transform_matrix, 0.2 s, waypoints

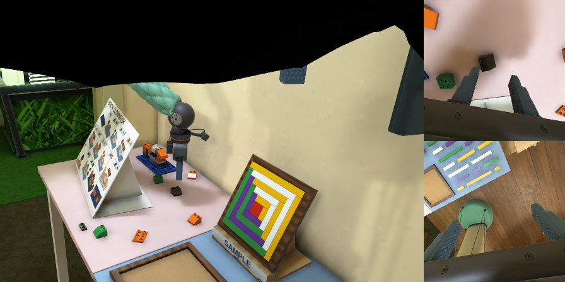R 599 -434 618, 0 0 -100, 0 -100 0, 110. L 748 435 93, 0 1 -100, -29 -96 -1, 47. Base. Camera 423 -633 672, 35 86 -38, 93 -35 6
right matrix: 1.000 0.000 -0.002 0.599 0.000 -1.000 0.000 -0.434 -0.002 0.000 -1.000 0.618; gripper: 0.110
left matrix: 0.958 -0.287 -0.001 0.748 -0.287 -0.958 0.006 0.435 -0.003 -0.005 -1.000 0.093; gripper: 0.047
base: 0.000 0.000 0.000

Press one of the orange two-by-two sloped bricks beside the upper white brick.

right matrix: 1.000 0.000 -0.002 0.599 0.000 -1.000 0.001 -0.435 -0.002 -0.001 -1.000 0.617
left matrix: 1.000 0.010 -0.002 0.750 0.010 -1.000 0.000 0.376 -0.002 0.000 -1.000 0.086
